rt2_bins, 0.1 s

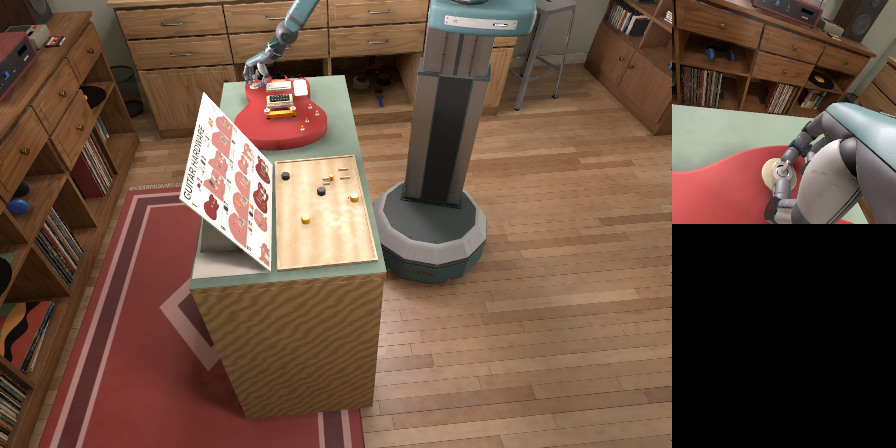R 179 -706 903, 30 -9 -95, -27 -96 0, 7, tips 14 32 106, 18 62 109, 7 44 63. Base. Camera 1562 -25 1728, -67 -19 -72, -25 97 -2

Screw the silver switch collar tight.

0 128 128 127 124 118 117 255 128 128 128 128 128 128 128 128 128 128 128 128
